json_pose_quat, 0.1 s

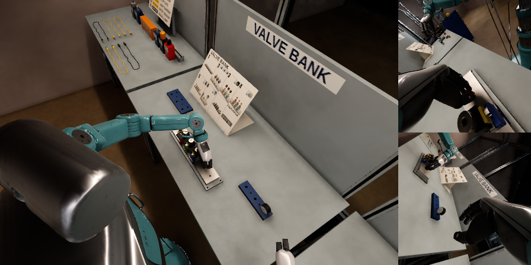R 481 -260 172, 50 18 -85, 45 78 44, 30, tips 15 24 125, 24 69 125, 6 69 125. L 459 210 59, 0 0 -100, -1 100 0, 7, tips 17 -36 124, 24 -57 125, 6 -58 125. Base. Camera 182 -229 977, 30 53 -79, 87 -49 0
{"right": {"position": [0.481, -0.260, 0.172], "rotation": [0.221, 0.285, 0.917, 0.169], "gripper": 0.030, "thumb": [0.015, 0.024, 0.125], "index": [0.024, 0.069, 0.125], "middle": [0.006, 0.069, 0.125]}, "left": {"position": [0.459, 0.210, 0.059], "rotation": [0.002, 0.003, -1.000, -0.002], "gripper": 0.007, "thumb": [0.017, -0.036, 0.124], "index": [0.024, -0.057, 0.125], "middle": [0.006, -0.058, 0.125]}, "base": [0.000, 0.000, 0.000]}

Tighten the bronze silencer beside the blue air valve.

{"right": {"thumb": [0.015, 0.024, 0.124], "index": [0.024, 0.069, 0.126]}, "left": {"position": [0.459, 0.209, 0.060], "rotation": [0.001, -0.227, -0.974, -0.002], "gripper": 0.000, "thumb": [0.016, -0.054, 0.117], "index": [0.022, -0.049, 0.122], "middle": [0.005, -0.050, 0.121]}}
